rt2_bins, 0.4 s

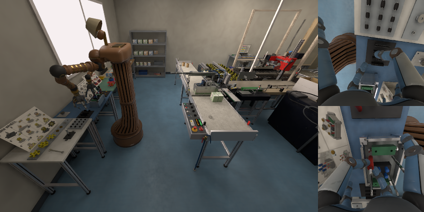R 444 -52 148, -1 2 -100, -70 72 2, 15, tips 0 -17 178, 115 0 178, -1 17 179, -115 0 177. L 386 387 196, 0 0 -100, 61 79 0, 37, tips 0 28 178, 146 0 158, 0 -28 179, -146 0 157. Base. Camera -602 1650 1101, -1 -82 -58, -100 1 0

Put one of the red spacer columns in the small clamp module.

0 128 128 138 128 128 128 228 128 124 129 128 128 128 128 133 129 128 128 128 128 128 128 128 128 128 207 128 128 128 128 128 128 128 128 128 128 128 128 128 128 128
